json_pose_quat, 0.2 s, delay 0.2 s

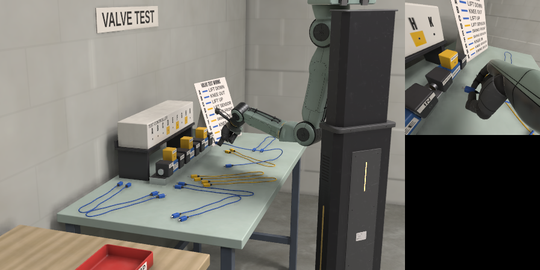R 616 207 74, 30 38 -87, 78 -63 0, 1, tips 22 41 129, 24 68 132, 8 54 76, -14 52 68. Base. Camera -1643 1250 748, 89 -38 -24, -39 -92 -1
{"arm": {"position": [0.616, 0.207, 0.074], "rotation": [0.110, -0.874, -0.415, -0.226], "gripper": 0.001, "thumb": [0.022, 0.041, 0.129], "index": [0.024, 0.068, 0.132], "middle": [0.008, 0.054, 0.076], "ring": [-0.014, 0.052, 0.068]}, "base": [0.000, 0.000, 0.000]}

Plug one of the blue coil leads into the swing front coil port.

{"arm": {"position": [0.649, 0.230, 0.044], "rotation": [0.088, -0.900, -0.375, -0.206], "gripper": 0.000, "thumb": [0.025, 0.060, 0.118], "index": [0.029, 0.049, 0.120]}}
